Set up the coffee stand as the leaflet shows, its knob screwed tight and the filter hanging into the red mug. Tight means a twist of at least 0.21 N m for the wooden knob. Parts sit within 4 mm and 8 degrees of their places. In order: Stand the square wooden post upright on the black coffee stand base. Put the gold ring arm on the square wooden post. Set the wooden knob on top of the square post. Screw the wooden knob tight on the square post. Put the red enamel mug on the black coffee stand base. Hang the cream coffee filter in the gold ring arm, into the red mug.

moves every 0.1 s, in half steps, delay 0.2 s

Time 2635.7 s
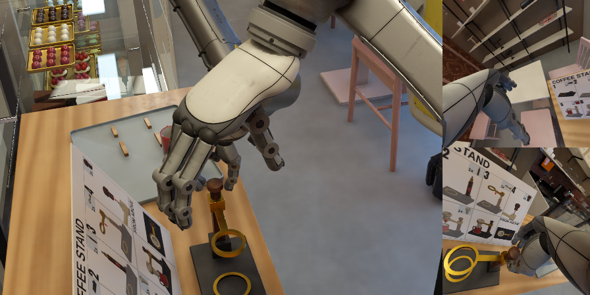C536 R482681471500600501400500507037t514524634i526577635m506577635r489543571e474582534 L491603374500600500583500556104t509510633i525388635m507387635r489387631e575600347

R504496502498424501500
R503496501497450499500t501504500i500497500m500497500
R503498501497474499500i500496500
Rt501504500m500496500
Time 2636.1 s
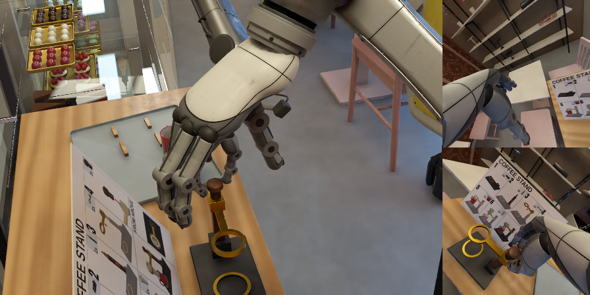C536 R482681471499600501416500446037t514524634i526577635m506577635r489543571e479580552 L491603375500600500583500556104t509510633i525388635m507387635r489387631e575600347

R504498499499498498500t501503500i500496500m500496500
Rt501503500i500496500e500494493
R503498501500500500500t500499500i500496500m500496500
Rt500503499i499500500m501500500
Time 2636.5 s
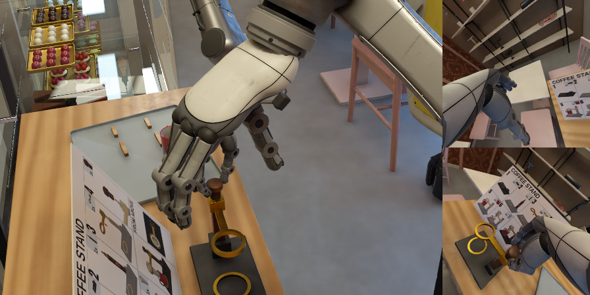C536 R483681471500600500420500440027t515529634i526572635m506572635r489543571e479580554 L491603374500600500583500556104t509510633i525388635m507387635r489387631e575600347

Rt501511497i499497499m500497499r500500497
R502498499500516500500t501511498m500498499
R502498499500540500500t500510498i500496499m500496499r500500497
R503498498500570500500t500511497i499494498m500495498r500500497
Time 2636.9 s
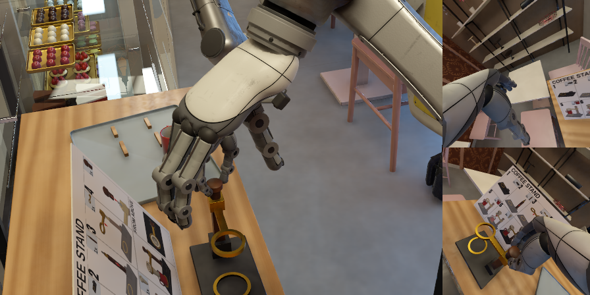C536 R483681471500600500420500440025t515530634i525570635m507571635r489543571e479579553 L491603374500600500583500556104t509510633i525388635m507387635r489387631e575600347

R503500498500596500500t501514496i499493498m500494497r500500497e468518389
R503500498503610501500t501516495i499492497m499493497r500500497
R504498499503614501500t501518494i499491497m499492497r500501497
R503498501503614501500t501520494i499490497r500501497e487532405
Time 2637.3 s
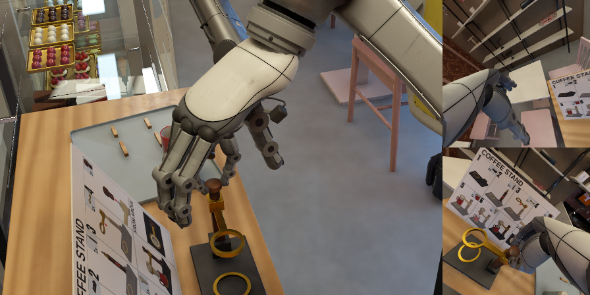C536 R482681471500600499400500492022t516532633i525570635m507570634r489543566e473583534 L491603375500600500583500556104t509510633i525388635m507387635r489387631e575600347

R504500502503612501500t501519494m500492497r500501497
R504498502503612501500t501521494i498489497m500490497
R504500502503614501500t501521493r500501498
R501500502500614500500t501521493e493536483
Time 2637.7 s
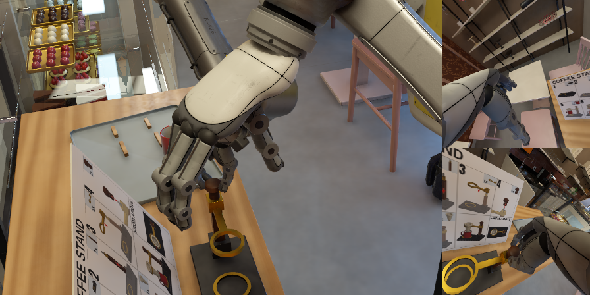C536 R483681471500600500426500567022t516532633i526570635m506570634r489545562e471590519 L491603374500600500583500556104t509510633i525388635m507387635r489387631e575600347

R501500502500614500500t501521493r500502499
R501500502500614500500t501520493
R504500502499614498500t501519494m500491497
R504500502499614498500t501519494e495526539
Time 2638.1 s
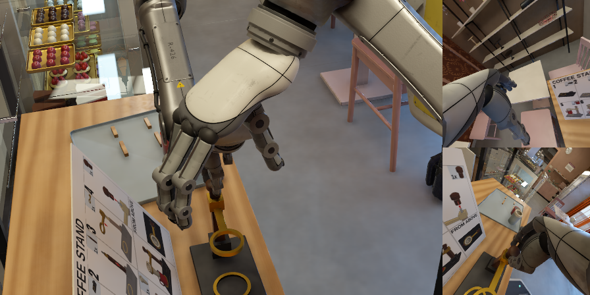C536 R483681471500600500488500599021t516532634i526570635m506569634r489546561e469595518 L491603374500600500583500556104t509510633i525388635m507387635r489387631e576599347

R502500503499614498500t500519494
R501500502497614499500t500518494i498490497
R501500502497614499500t500518495m500492497
R503500501499598498500t500518495
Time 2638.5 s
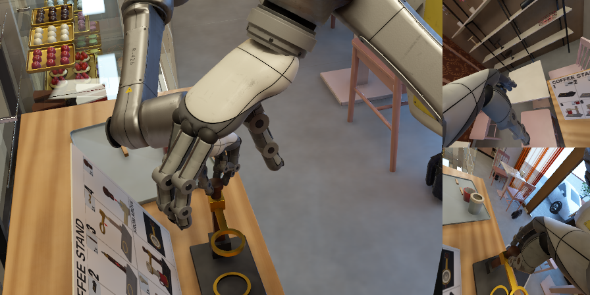C536 R483681471500600501572499570021t516532634i526570635m506569635r489547560e469601530 L491603374500600500583500556104t509510633i525388635m507387635r489387631e576600347

R503498501499576498500t500516495i499491498m500493497
R503498501499548498500t500508498i500496499m500497499
R503500501497524499500t500500499i500501500m499500500
Rt500499500m500501500
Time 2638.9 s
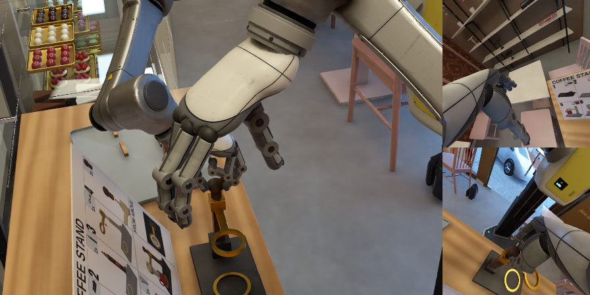C536 R483681471500600501599500513022t515532634i526570635m506569635r489547560e470603543 L491603375500600500583500556104t509510633i525388635m507387635r489387631e576600347

R503500498500498500500i499501500
R503498501500480500500i500501500m500501500e496494476
R503498501500458500500t500499500i500502500m500502500
R503498501500432500500t499497500i500504500m500505500
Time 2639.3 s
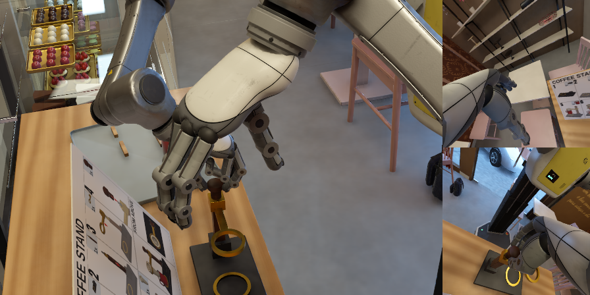C536 R483681471501600500599499510025t515529634i525571635m506571635r489547560e470602542 L491603374500600500583500556104t509510633i525388635m507387635r489387631e576600347

R503498498501406502500t499496500i500503500
R503498498501392502500i500501500
R503496498501388502500i500501500r500498504
R503496501501388502500r500497507e502478431
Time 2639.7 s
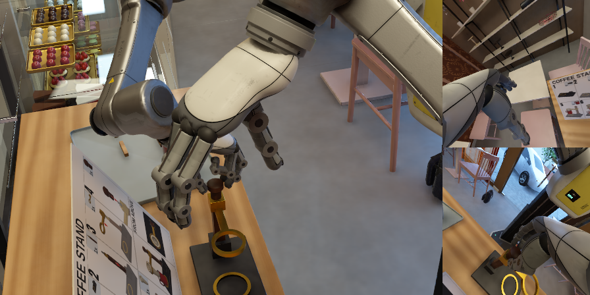C536 R483681471501600499580500560033t515526634i525575635m506575635r489547560e469602530 L491603375500600500583500556104t509510633i525388635m507387635r489387631e575600347

R503498501501388502500i500502500m501501500r500497507
R503498501501388502500t500499500r500499506
R503496501501388502500r500500504
R502496499502388503500r500500503e506470484
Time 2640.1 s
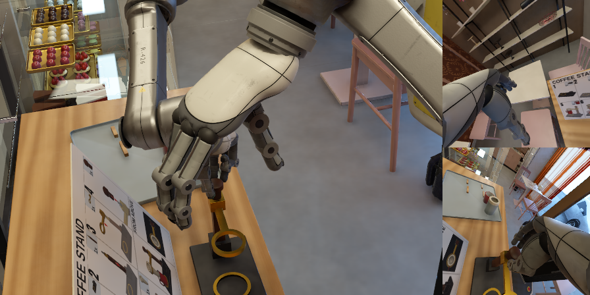C536 R483681471501600499522500598034t514526634i525576635m506576635r489544567e469598521 L491603374500600500583500556104t509510633i525388635m507387635r489387631e575599347

R502498499501386502500
R502498499501386502500e507464514
R503496501499388503500
R503496501498388501500
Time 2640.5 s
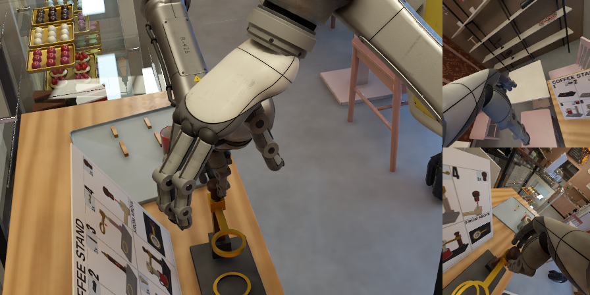C536 R482681471501600500436500577036t514525634i526576635m507577635r489543571e471590520 L491603374500600500583500556104t509510633i525388635m507387635r489387631e575600347

R503498501500388500500e511468577
R504498502500388500500
R504496502498388501500
R503496501498404501500e527482607
